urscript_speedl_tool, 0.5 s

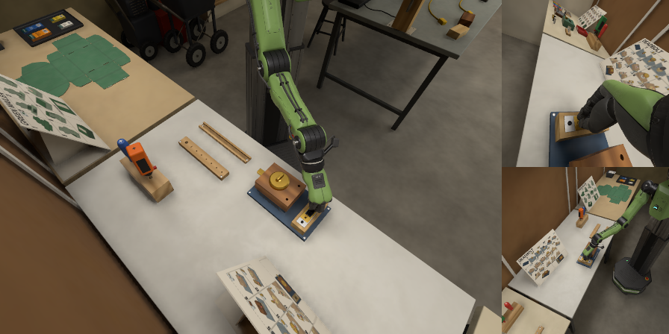R 210 730 339, 3 100 -1, 24 -1 -97, 0, tips 14 39 124, 23 48 125, 7 54 126, -10 41 63. Base. Camera 806, 0 84 54, 100 -1 0

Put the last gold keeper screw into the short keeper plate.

speedl(in_tool([-0.001, 0.000, 0.004, 0.00, 0.00, 0.00]), a=5)
rq_move(255)
set_thumb([0.000, 0.000, 0.000])
set_index([0.000, 0.000, 0.000])
set_middle([0.000, 0.000, 0.000])
set_ring([0.000, 0.000, 0.000])
set_base([0.000, 0.000, 0.000])
